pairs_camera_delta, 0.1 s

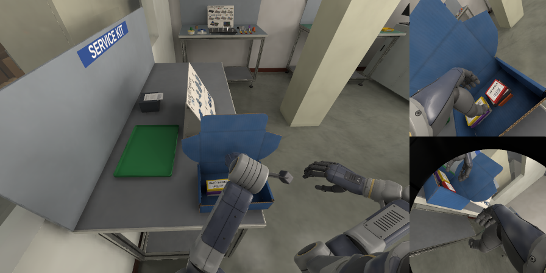R 395 163 595, -29 33 90, -70 -72 4, 44, tips 15 18 125, 21 76 126, 4 77 126, -13 77 122, -27 79 109. L 118 140 584, -3 68 74, -14 73 -67, 55, tips 15 -13 124, 21 -83 126, 4 -82 125, -12 -82 122, -27 -83 110. Base. Camera 1475, 0 -71 -71

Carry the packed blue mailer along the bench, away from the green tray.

R: position x=+0 y=+0 z=+0 grip=-1 thumb thumb_x=+0 thumb_y=+0 thumb_z=+0 index index_x=+0 index_y=+0 index_z=+0 middle middle_x=+0 middle_y=-1 middle_z=+0 ring ring_x=+0 ring_y=-1 ring_z=+0 little little_x=+0 little_y=+0 little_z=+0 | L: position x=-14 y=+0 z=-1 rotation rx=+0.9 ry=+4.6 rz=+6.8 grip=-4 thumb thumb_x=+0 thumb_y=-4 thumb_z=+0 index index_x=+0 index_y=+2 index_z=+0 middle middle_x=+0 middle_y=+2 middle_z=+0 ring ring_x=+0 ring_y=+2 ring_z=+0 little little_x=-1 little_y=+1 little_z=-2
